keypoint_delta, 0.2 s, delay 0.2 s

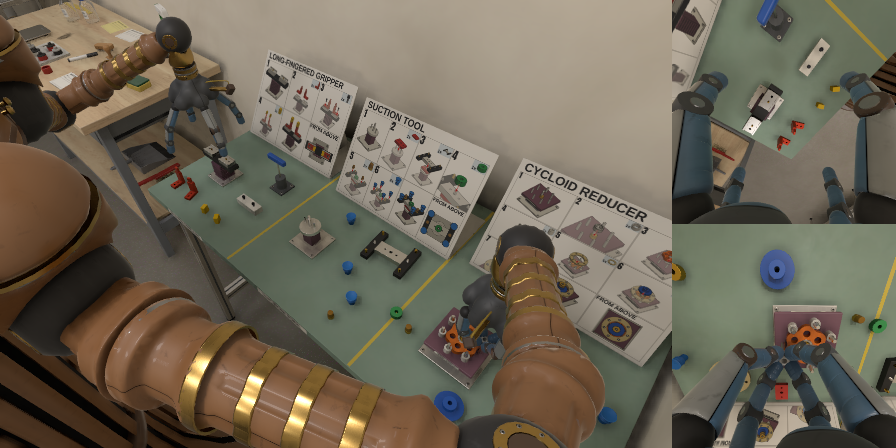R 259 793 403, 0 100 0, -3 0 100, 10, tips 0 -14 179, 15 0 178, 0 15 179, -15 0 179. L -416 685 1018, 0 100 0, 59 0 -81, 195, tips 0 110 179, 110 0 179, 0 -110 179, -110 0 179. Base. Camera 900, -4 73 68, 100 6 0

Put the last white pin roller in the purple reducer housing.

R501502499499501510500501491t500510494i487499492m500484490r515500491 L500500500500500500500501500 B500500500
